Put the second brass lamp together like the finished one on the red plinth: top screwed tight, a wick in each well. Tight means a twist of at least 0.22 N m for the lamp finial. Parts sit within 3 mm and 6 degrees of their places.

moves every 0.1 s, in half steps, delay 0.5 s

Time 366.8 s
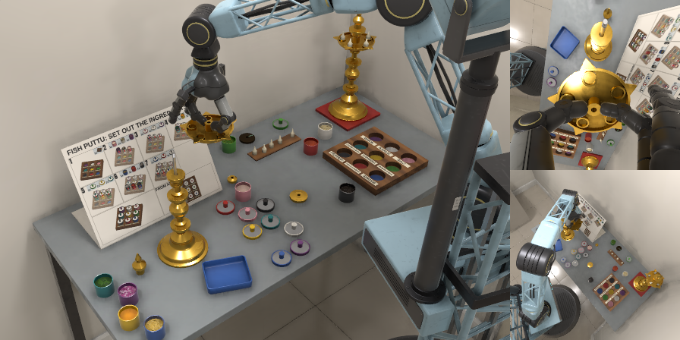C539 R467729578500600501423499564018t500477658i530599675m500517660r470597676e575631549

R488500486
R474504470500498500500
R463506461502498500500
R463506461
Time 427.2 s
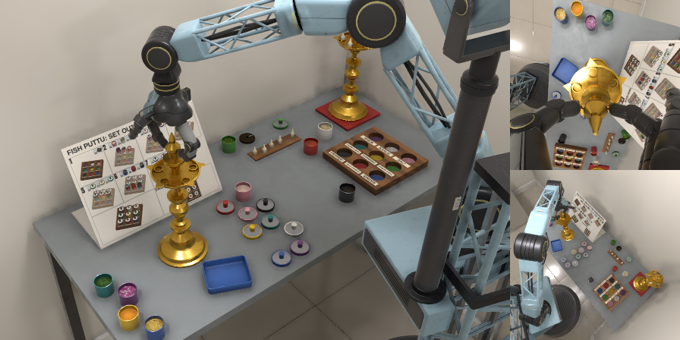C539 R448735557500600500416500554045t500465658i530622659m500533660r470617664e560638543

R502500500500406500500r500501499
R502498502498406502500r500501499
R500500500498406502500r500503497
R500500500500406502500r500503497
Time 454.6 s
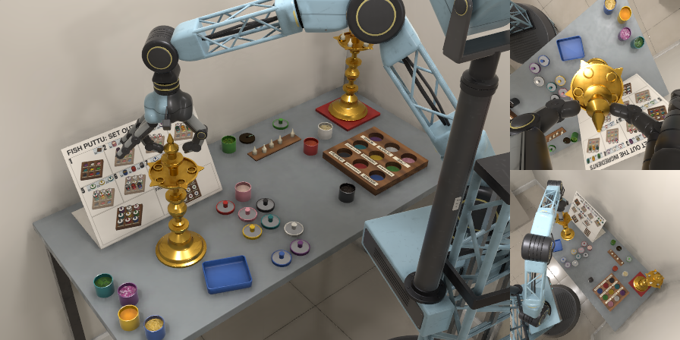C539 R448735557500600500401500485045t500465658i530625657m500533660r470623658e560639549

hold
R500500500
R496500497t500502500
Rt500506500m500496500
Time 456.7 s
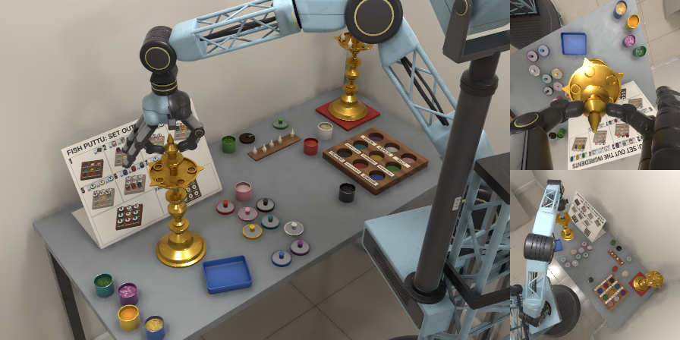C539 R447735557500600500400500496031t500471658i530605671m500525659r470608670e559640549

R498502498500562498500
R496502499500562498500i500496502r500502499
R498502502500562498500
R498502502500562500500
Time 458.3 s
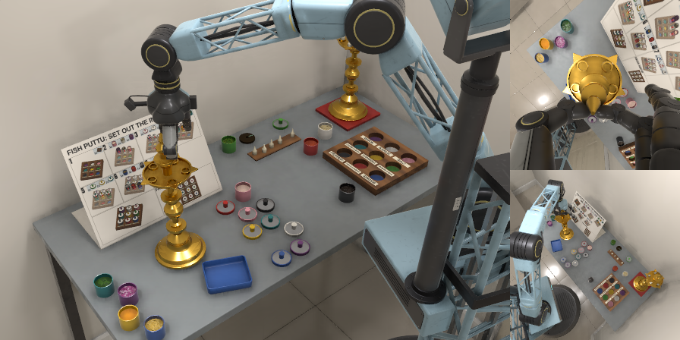C539 R449734557500600498507502600002t500483654i530594677m500508654r470606671e558637536

R500502500t500492504i500515489m500505501
Rt500493503i500506495r500505496
Rt500495502r500503497
hold
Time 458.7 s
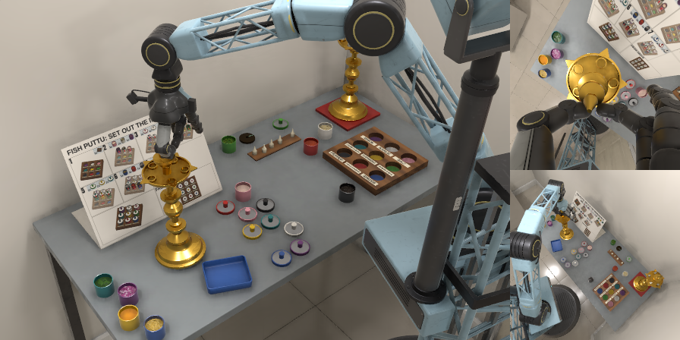C539 R449734557500600497525503597011t500482656i530609669m500515659r470614666e558637534

Rr500501499
R500500500500500500500t500499502
hold
Rt500500501
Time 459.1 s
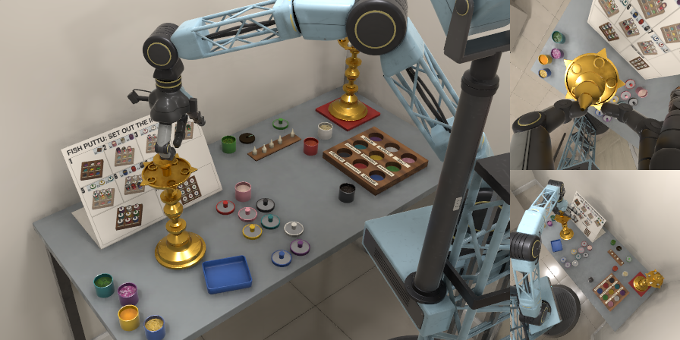C539 R449734557499600497525503597022t500475658i530624657m500520660r470624657e558637534

Rt500501500
hold
R496502501t500502500
Rt500500499m500502500
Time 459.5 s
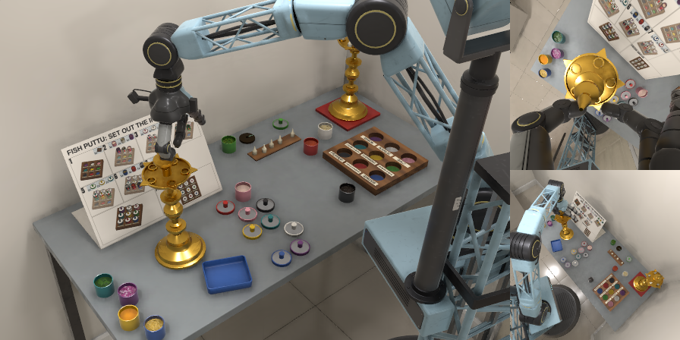C539 R450733557499600497525503597023t500474659i530625657m500520660r470625657e559636534

R494504503t500496500m500505500
R494504503t500491499m500508500
R494504503t500486501m500510500
Rt500486501
Rt500489501
hold
Rt500498499
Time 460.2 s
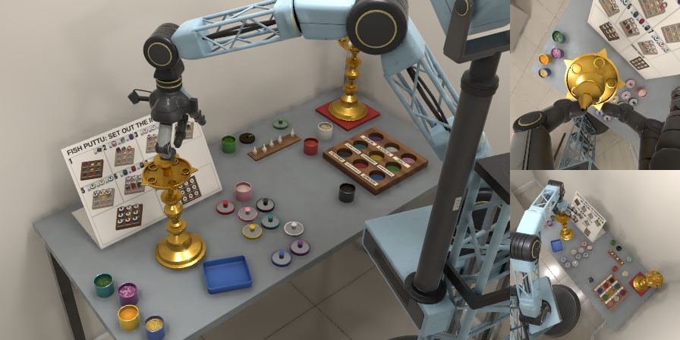C539 R449734557499600497524503597026t500474658i530625657m500523660r470625657e559637534

Rt500501499
Rt500504499
Rt500506500
R500500500500496500500t500506500
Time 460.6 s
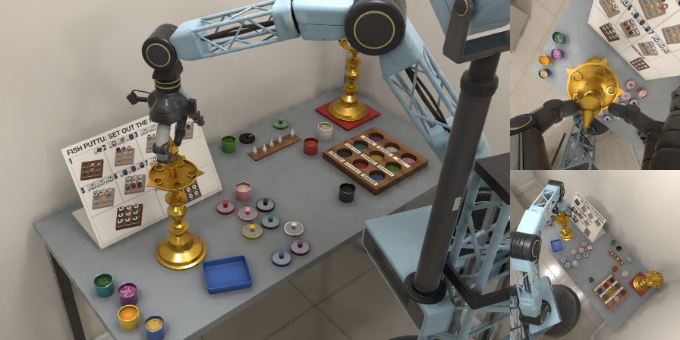C539 R449734557499600497525503597049t500460659i530625657m500532660r470625657e558637534

R500500500500468500500t500506499
R500500500500432500500t500506499
R502500502502410500500
R502500500502402502500t500505499
R502500500500402502500
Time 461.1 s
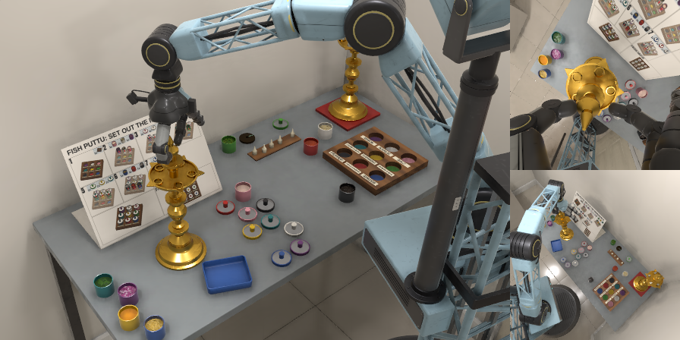C539 R448734557499600497524503597048t500462659i530625657m500532660r470625657e558637534

R502500500500402502500t500504499
R500500498500402502500
R501498496500404502500t500502499
R500500498500404502500t500499500
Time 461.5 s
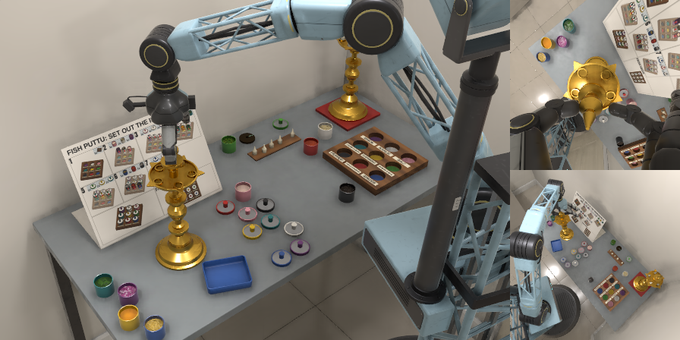C539 R448734556501600499469501595044t500465658i530625657m500532660r470625657e558638538

R500500498500406502500t500498500
R500500498500406502500t500497501
R501498496500414502500
R501500494498432502500
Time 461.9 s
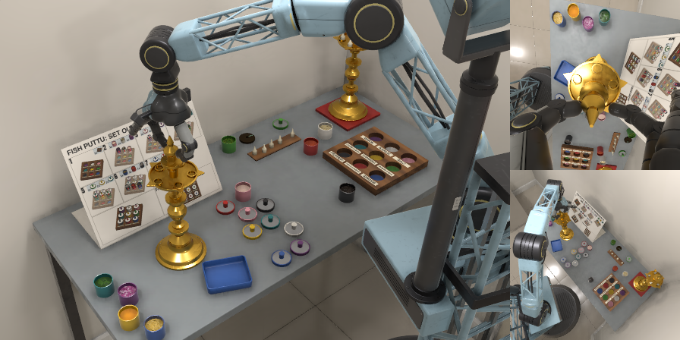C539 R448734556501600500415501553041t500468657i530625657m500532660r470625657e559638543

R499500494498456500500t500499500
R499500496500478500500
hold
hold
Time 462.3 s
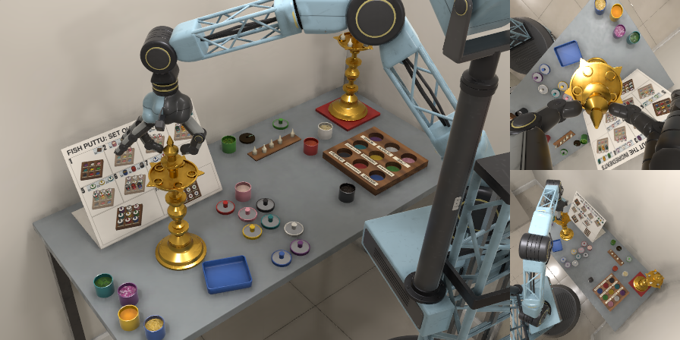C539 R448734555500600500401500489043t500466658i530625657m500532660r470625657e560639548

hold
hold
R498502500
R496504499t500504500m500497500
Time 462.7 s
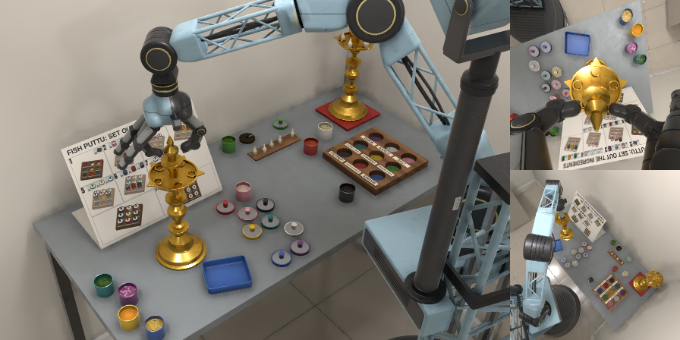C539 R448734555500600500405500468044t500466658i530625657m500532660r470625657e560640549

Rt500507500m500494500
Rt500510500m500490500
Rt500501500m500495500
Rm500498499
R500500500t500504497i500496504m500490495r500496504
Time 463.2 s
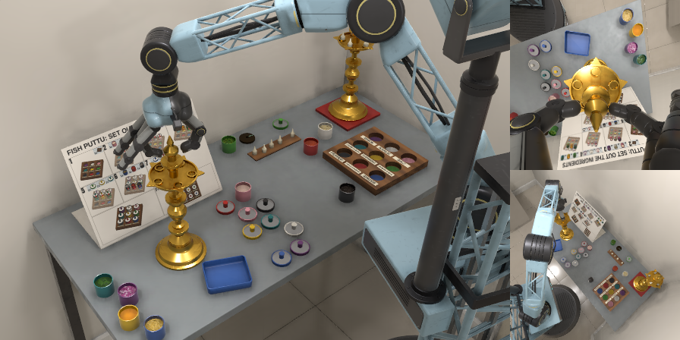C539 R447734555500600500405500469044t500465658i530625657m500532660r470625657e559640549

Rt500510495i500493506m500483491r500493506
Rt500513494i500493506m500479489r500493506
Ri500492506r500492506
Rt500513495i500492506m500479490r500492506
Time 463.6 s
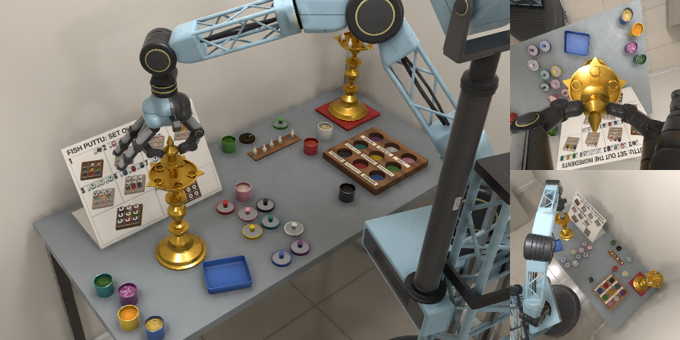C539 R447735555500600500405500469035t500469659i530625657m500527661r470625657e559640549

R502496500500506500500i500492506r500492506
R502496500500528500500i500492505r500492505
R500498500500550500500i500492505r500492505
R500498500500560500500i500492505r500493505
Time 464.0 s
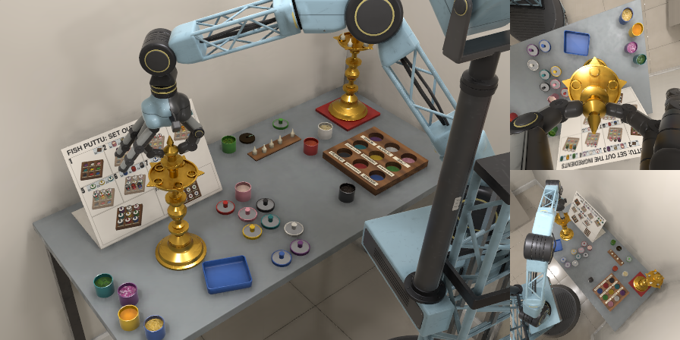C539 R447735555500600500405500469032t500471657i530617663m500525660r470617663e559640549

R500498502500562500500i500492505r500492504
R501498504500562500500i500493504r500496502
R503498504500564500500i500496502r500500499
R502500500500564500500r500497501
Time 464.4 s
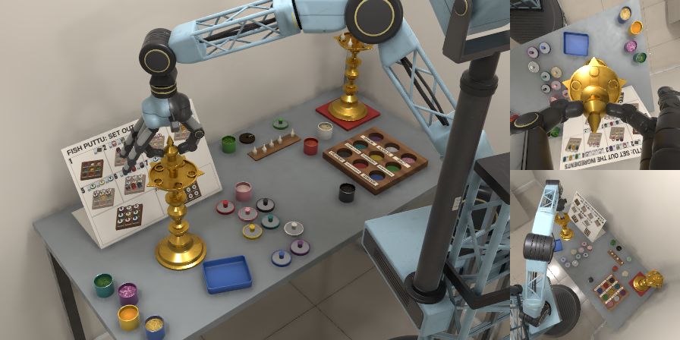C539 R447735555500600500402500481031t500471658i530608669m500525660r470608669e559640548

R502500500500564498500
R504500501500562498500i500498500r500494503
R504500503498562498500
R502500500498562498500i500497501r500497501
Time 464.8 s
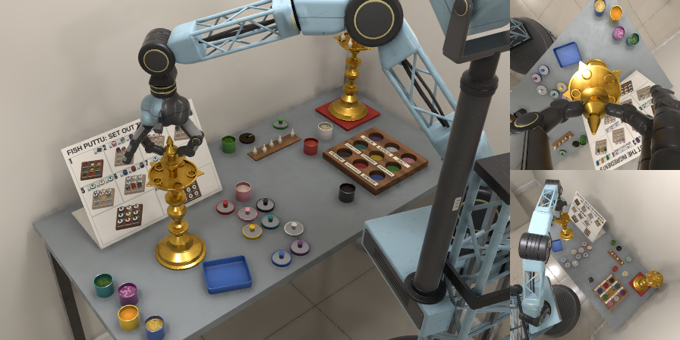C539 R447735554500600500404500528031t500472657i530599675m500526660r470601673e559639544

R502502500500562498500
R502502500500562498500
R504500501498562498500
R502500500498560498500i500499500
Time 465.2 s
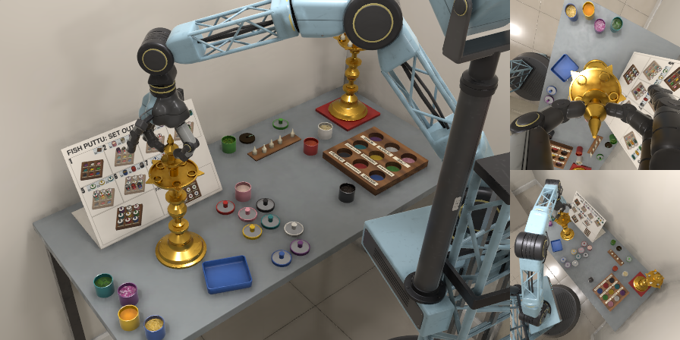C539 R447734555500600499425501566028t500474656i530597675m500525660r470597676e558639541

R500500500499560496500t500510497m500482492
R502500498499560496500m500484493
R502500500498560498500t500507498m500488495
R502500500498560498500t500504500m500492498r500499500
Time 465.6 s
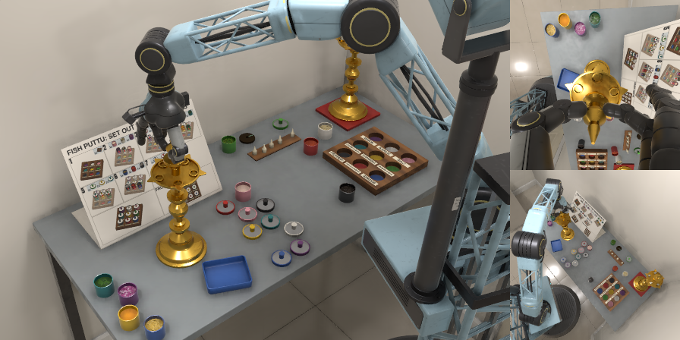C539 R446735554501600498460502592020t500477655i530595676m500520658r470595676e556639538

R500500498498550498500t500501502i500499501m500497501r500499501
R502500498500528498500m500499502
Ri500502500r500502499
Rt500496501i500506497m500507502r500506497
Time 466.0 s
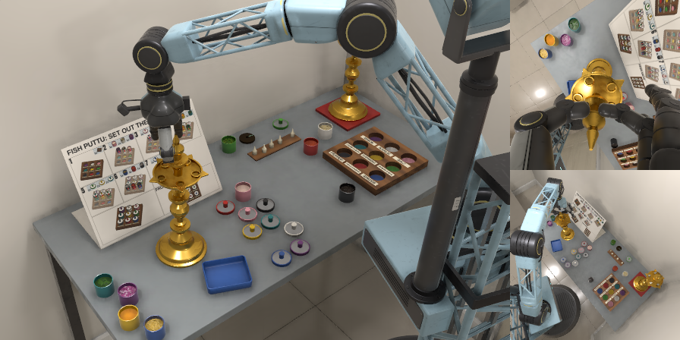C539 R445735555502600496502504600007t500482654i530594676m500512656r470595676e555640536

Ri500510495r500510495
R502498500500500500500t500496501i500512493m500507502r500512494
Ri500511494r500511494
Ri500508495m500502501r500508495
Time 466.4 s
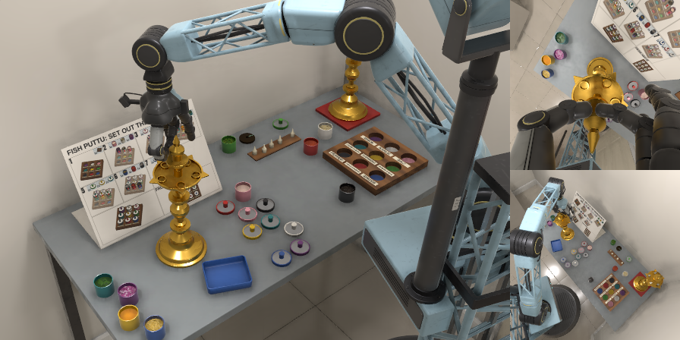C539 R445735555502600495525504597004t500483656i530594677m500511657r470594677e554640535

Ri500506496r500506496
hold
R504502499
R506502497t500496501i500504497m500505501r500504497
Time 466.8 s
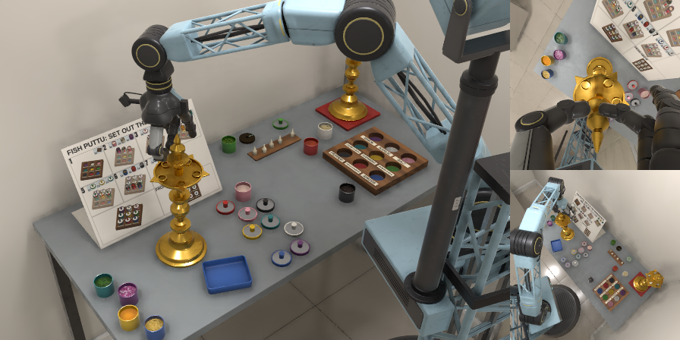C539 R445734555502600495525504597014t500480657i530607670m500517659r470607670e553641535

R507502495500498500500t500491501i500509494m500511501r500509493
R507502495t500487501i500510492m500515502r500511491
Rt500489501i500508493m500514502r500509493
Rt500493500m500509500
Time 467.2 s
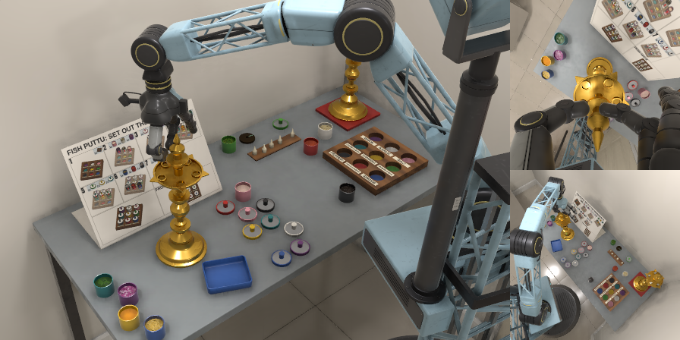C539 R445734555502600495525504597015t500479657i530613666m500517658r470612667e553641535

Ri500503497m500504499
R501500496i500503497m500502499
Ri500503497m500500499
Ri500503497m500498499
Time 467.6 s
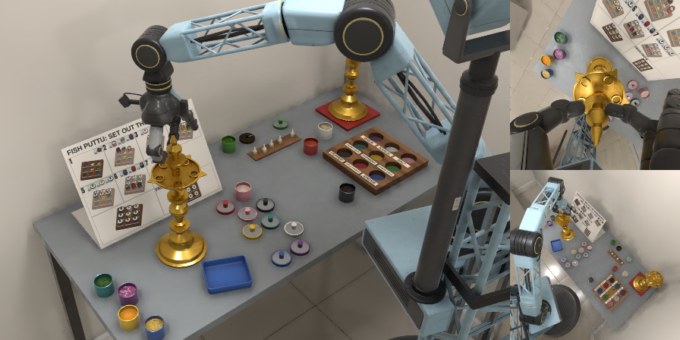C539 R445735555503600495524504597041t500469658i530620661m500532661r470623658e554640535

Ri500503497
R500500500500494500500m500497500
R502498500500462502500i500505496m500496500
R502498500502426502500m500496500
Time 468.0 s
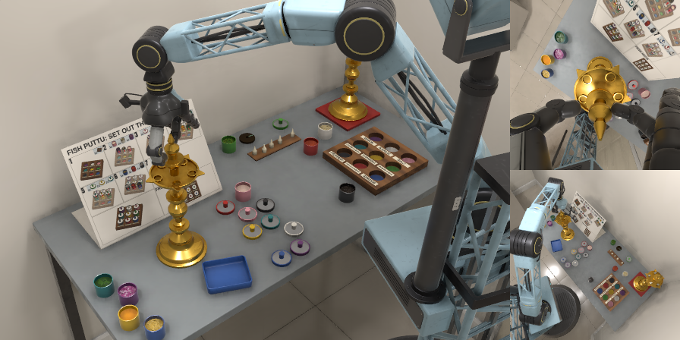C539 R445735555502600495524504597048t500465658i530617664m500536660r470625657e554640534

R502498500502408502500i500505496m500496500
R502500500502404502500i500505496
R502500500499404504500i500504496m500499500
R504500503499404504500
R504498503499404504500i500504496m500501500
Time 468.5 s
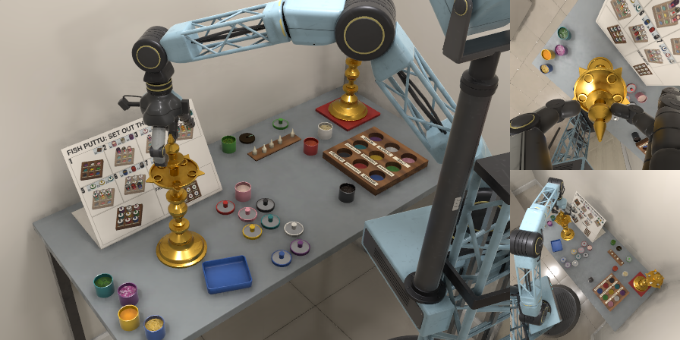C539 R446735555503600496499504600046t500465658i530619662m500534660r470625657e554640536

R502500500499406504500
R504500501499408504500
R504500501499408504500
R502500502497408504500
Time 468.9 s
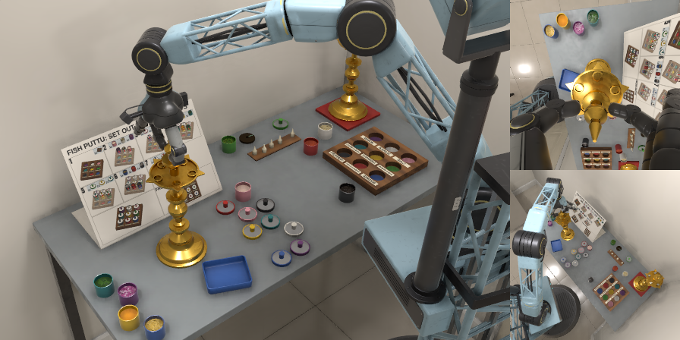C539 R446735555503600499435502576044t500465658i530621660m500532660r470625657e555640540

R502498502498408502500
R504500503498410502500
R502500502500410502500i500505496
R504500503500416502500
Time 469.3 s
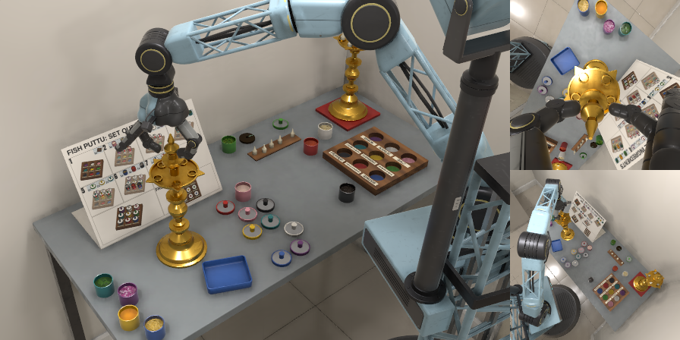C539 R446735555500600501401500511045t500465658i530621660m500532660r470625657e558640545

R507500507500434500500t500501500i500503497
R511500508500458500500
R507500505500480500500
hold
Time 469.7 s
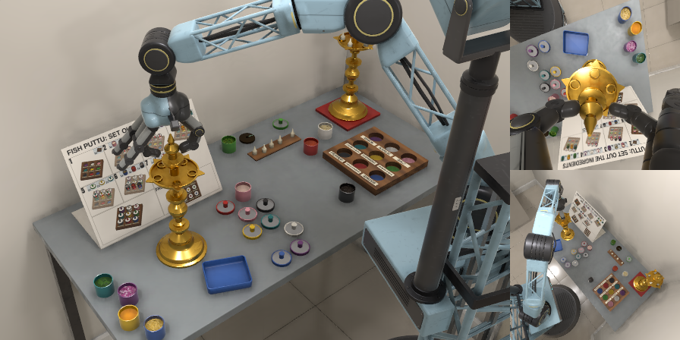C539 R447735555500600500414500449045t500465658i530623658m500532660r470625657e559641551

hold
hold
hold
R496498499
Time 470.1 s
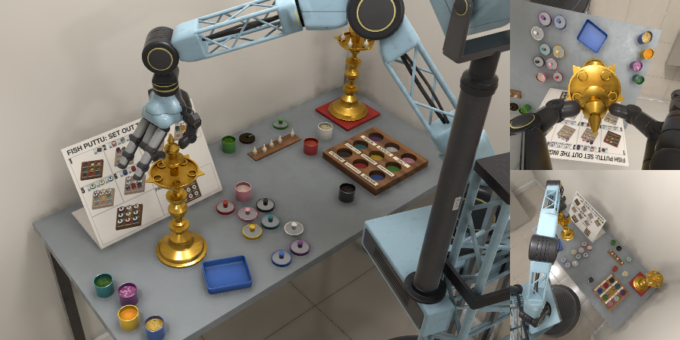C539 R448735556500600500431500427044t500465658i530625657m500532660r470625657e561641554

R494498499t500504500m500497500
Rt500508500m500494500
Rt500511500m500491500
Rt500500499m500499500
Rt500502498i500496503m500495497r500498501
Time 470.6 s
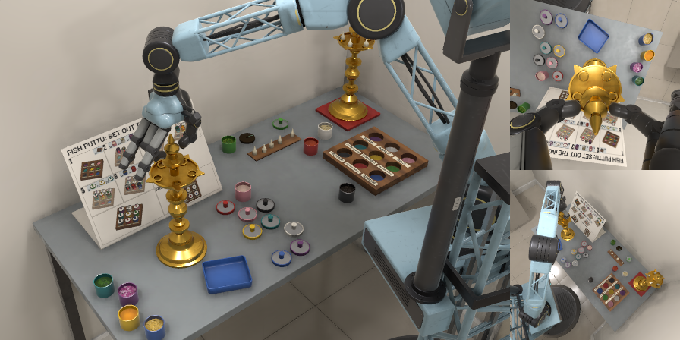C539 R448735556500600500431500428044t500465658i530625657m500532660r470625657e560641554

Rt500507495i500493506m500487493r500495504
Rt500512494i500493506m500481490r500493506
Ri500492506m500483492r500492506
Rt500514495i500492506m500481492r500492506
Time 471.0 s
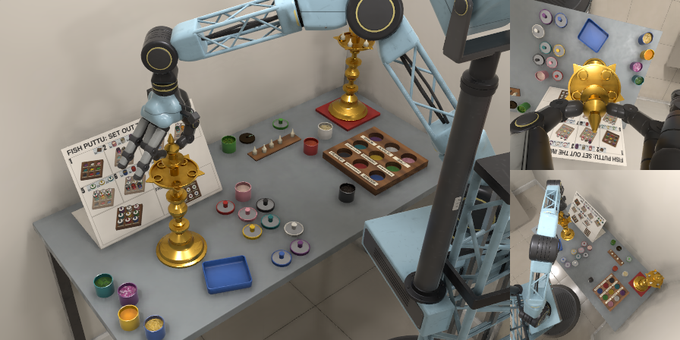C539 R447734557500600500431500428034t500471659i530625657m500528661r470625657e560641554

Ri500492506r500492506
R500498500500508500500i500492505r500492505
R500498500500530500500i500492505m500481491r500492505
R500500498500550498500i500492505r500492505
